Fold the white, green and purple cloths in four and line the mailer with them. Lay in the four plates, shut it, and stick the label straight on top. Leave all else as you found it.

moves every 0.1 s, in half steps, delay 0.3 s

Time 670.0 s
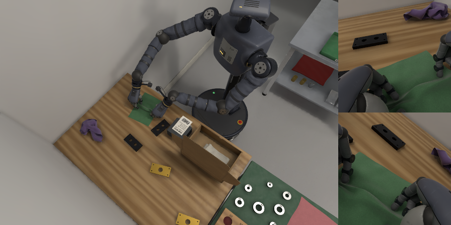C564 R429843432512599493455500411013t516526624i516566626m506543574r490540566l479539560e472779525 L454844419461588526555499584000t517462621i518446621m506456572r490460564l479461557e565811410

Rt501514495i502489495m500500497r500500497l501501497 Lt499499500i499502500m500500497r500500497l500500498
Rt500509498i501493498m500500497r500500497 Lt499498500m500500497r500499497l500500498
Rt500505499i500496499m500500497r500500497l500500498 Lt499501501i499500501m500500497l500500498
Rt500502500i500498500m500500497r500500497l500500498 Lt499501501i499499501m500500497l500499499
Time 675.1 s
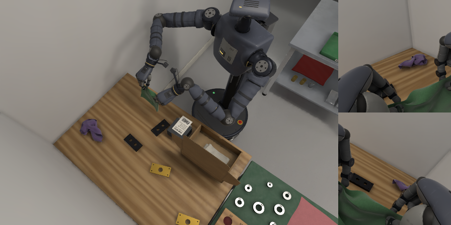C564 R449788434492596472432474432000t516539623i517554624m506546563r490543556l478542551e468762544 L467788414454586523576525561000t516462623i516445625m507455564r490457557l479458552e569797385

hold
hold
hold
L501500498
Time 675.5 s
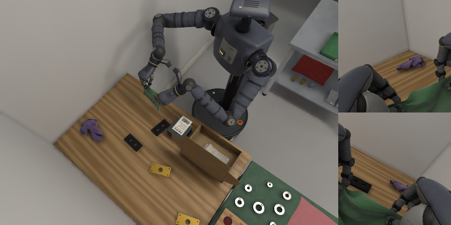C564 R451787433491596472430474433000t516539623i517554624m506546563r490543556l478542551e468762543 L468787413454586524577525559000t516462623i516445625m507455564r490457557l479458552e569797384

hold
hold
hold
hold
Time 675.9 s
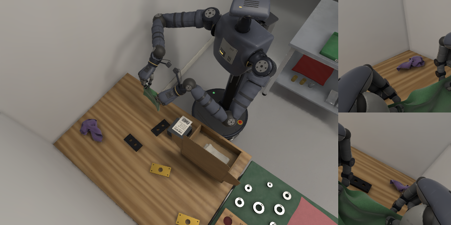C564 R451787433491596472430474433000t516539623i517554624m506546563r490543556l478542551e468762543 L468787413454586524577525559000t516462623i516445625m507455564r490457557l479458552e569797384

hold
hold
hold
hold
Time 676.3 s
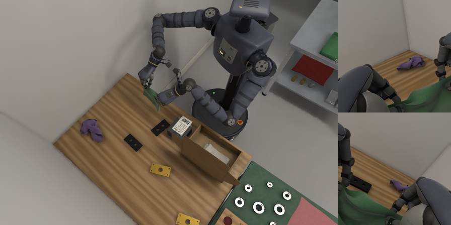C564 R451787433491596472430474433000t516539623i517554624m506546563r490543556l478542551e468762543 L468787413454586524577525559000t516462623i516445625m507455564r490457557l479458552e569797384

R503498500 L503498500
R507496498498502499500 L505498497498500499500
R513494498 L512496492498502499500
R517496499500502497500 L517492489498504496500
R519494496500504494500 L520492488
R519494496500504494500 L520492488498502496500
R521494497500502494500 L520494488500504494500
